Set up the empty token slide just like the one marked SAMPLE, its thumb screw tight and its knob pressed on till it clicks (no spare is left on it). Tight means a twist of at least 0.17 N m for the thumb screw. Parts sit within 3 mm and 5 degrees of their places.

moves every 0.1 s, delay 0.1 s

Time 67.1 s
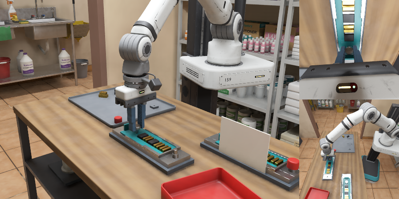C520 R489595462500600499413500450022e533487527

R499499499499560500500
R499499499499551500500
R499499499500539500500
R499498499500522500500
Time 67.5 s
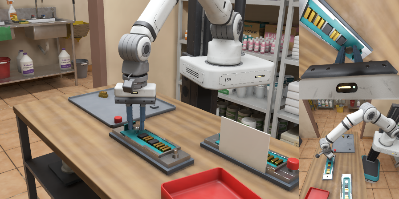C520 R489596462499600500402500518022e533487527

R500498499500509501500
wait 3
R500500500500500500500
hold
hold
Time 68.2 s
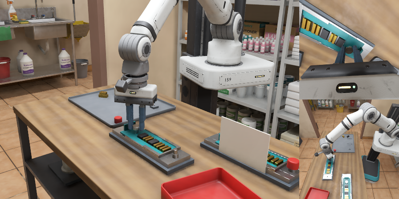C520 R489596462499600500404499527022e533487527

hold
R500499500500499500515
R500499500500496500507
R500498500499482500500
R500498502500467500500
R500499502500452500500
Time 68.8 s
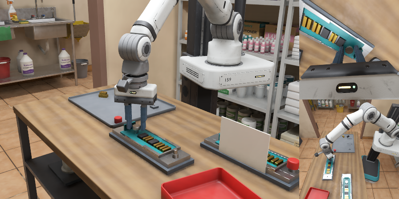C520 R489595462499600499401499512029e533487528

R500500501500444500500
R500500500500439500500
R500500500500438500500
R501500500500438500500
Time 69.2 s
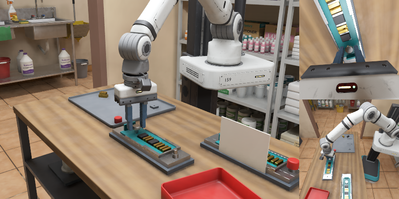C520 R489595462500600499421499439029e533487528

R501500500500439500500
R500499501500438500500
R500499501500438500500
R500500500500438500500
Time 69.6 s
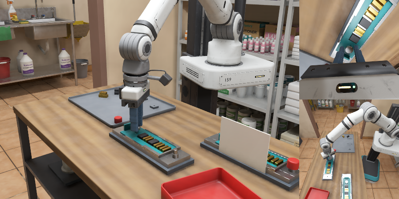C520 R489595462500600499483499401029e533486528

R500500500500439500500
R500500500500438500500
R500500500501438500500
R500500500501438500500
